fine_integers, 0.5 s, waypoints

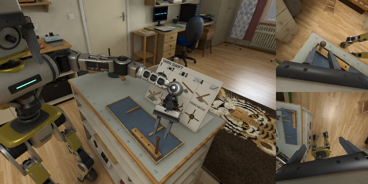R 386 -115 530, 0 0 -100, 0 -100 0, 110. L 599 217 125, -2 -60 -80, -100 2 1, 40. Base. Camera 742 -223 661, -41 71 -57, 87 50 0
38595,-11509,52999,31415,1,4,11000,59850,21717,12500,18306,-18620,6076,3972,0,0,0

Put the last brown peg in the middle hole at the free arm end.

38579,-11507,53001,31416,0,2,11000,59966,21123,11776,18342,-18622,6063,3972,0,1,1
